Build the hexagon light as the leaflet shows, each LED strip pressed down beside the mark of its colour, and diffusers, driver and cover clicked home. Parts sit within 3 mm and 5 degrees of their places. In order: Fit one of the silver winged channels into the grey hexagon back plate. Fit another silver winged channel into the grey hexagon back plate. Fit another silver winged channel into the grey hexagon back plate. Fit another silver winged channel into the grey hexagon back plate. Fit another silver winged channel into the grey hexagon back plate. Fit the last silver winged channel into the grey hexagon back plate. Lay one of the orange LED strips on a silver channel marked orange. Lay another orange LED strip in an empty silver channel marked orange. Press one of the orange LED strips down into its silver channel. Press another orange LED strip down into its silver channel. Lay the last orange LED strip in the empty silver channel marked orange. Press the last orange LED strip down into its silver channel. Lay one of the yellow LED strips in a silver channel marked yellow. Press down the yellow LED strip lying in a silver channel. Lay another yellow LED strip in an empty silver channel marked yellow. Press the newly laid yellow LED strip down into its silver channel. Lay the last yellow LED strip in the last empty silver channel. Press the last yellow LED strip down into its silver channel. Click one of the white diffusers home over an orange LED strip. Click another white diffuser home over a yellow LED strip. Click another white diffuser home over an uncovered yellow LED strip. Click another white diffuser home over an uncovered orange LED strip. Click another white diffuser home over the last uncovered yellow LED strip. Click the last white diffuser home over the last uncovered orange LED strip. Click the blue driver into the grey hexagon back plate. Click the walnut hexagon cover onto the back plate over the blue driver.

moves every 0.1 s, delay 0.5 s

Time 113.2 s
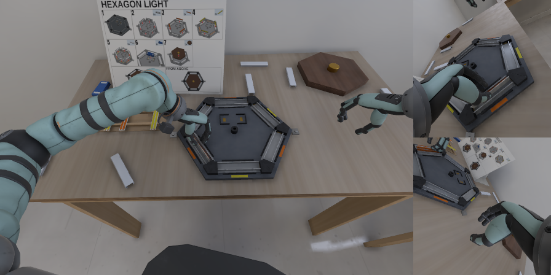C554 R586590325497600505450494587032t512517604i517562605m503562605e631549237 L492610328500597476411489455011t513472604i517449605m504449606e404578301 E512546

hold
L500496499
L499493499t500502501i500498501m500498501
L496487501t500509501i500492501m500492501
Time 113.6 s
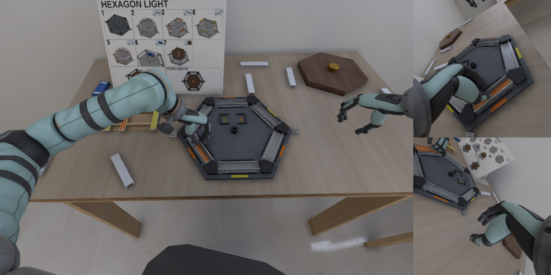C554 R586590325497600505450494587032t512517604i517562605m503562605e631549237 L492610328500597476411489455006t513470603i518451604m504451605e404578301 E512546

L492480502501502500500t500505501i500496500m500496500
L484477506502504499500t500508501i500494500m500494500
L476476511503505499500t500503500
L469480513503507499500t500506500i500495500m500494500
L464486515503508500500t500503500m500497500
L463490517504508500500t500505500i500496500m500496500e486495490
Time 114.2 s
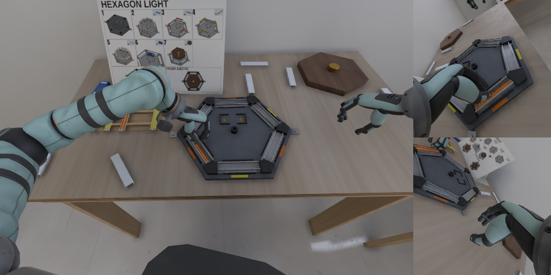C554 R586590325497600505450494587032t512517604i517562605m503562605e631549237 L491607328500597476411489455011t513472604i518448605m504448605e403576302 E512546

L463493518504508499500t500501500i500498500m500498500
L464496518504508499500t500506500i500495500m500495500
L464498518504508500500t500501500i500498500m500497500
L463500518504508500500t500506500i500495500m500495500
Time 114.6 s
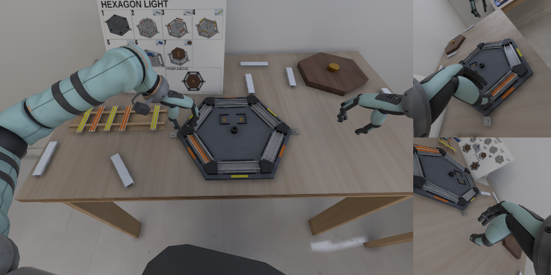C554 R586590325497600505450494587032t512517604i517562605m503562605e631549237 L482598333500598480408492462024t513478605i518442605m504442605e397569300 E512546

L462501517504508500500t500501500i500499500m500498500
L461502516504508500500t500506500i500495500m500495500
L461503516504508499500t500501500i500499500m500498500
L464505516504508499500t500506500i500494500m500495500
